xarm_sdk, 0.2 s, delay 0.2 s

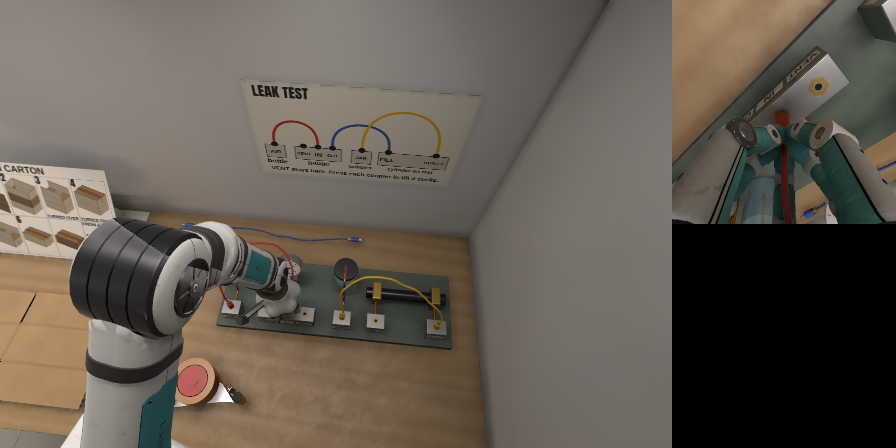R 510 54 107, 9 1 -100, 99 14 9, 2, tips 0 -9 145, 9 -3 145, 5 7 145, -5 8 144, -9 -3 144. Base. Camera 235 -199 1069, 49 19 -85, 37 -93 0
arm.set_servo_cartesian([510.4, 53.5, 107.2, 175.0, 0.2, 98.0])
arm.set_gripper_position(13)
arm.move_thumb(0.0, -9.4, 145.2)
arm.move_index(8.5, -2.8, 144.8)
arm.move_middle(4.9, 7.4, 144.9)
arm.move_ring(-5.2, 7.8, 144.5)
arm.move_little(-9.3, -3.0, 144.1)
base.move(0.0, 0.0, 0.0)

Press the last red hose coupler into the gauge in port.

arm.set_servo_cartesian([509.3, 53.3, 96.7, 175.2, 0.2, 98.0])
arm.set_gripper_position(43)
arm.move_thumb(0.0, 7.2, 134.6)
arm.move_index(-14.0, 4.4, 127.7)
arm.move_middle(-9.5, -13.1, 127.4)
arm.move_ring(8.3, -11.7, 127.9)
arm.move_little(12.3, 4.1, 128.5)
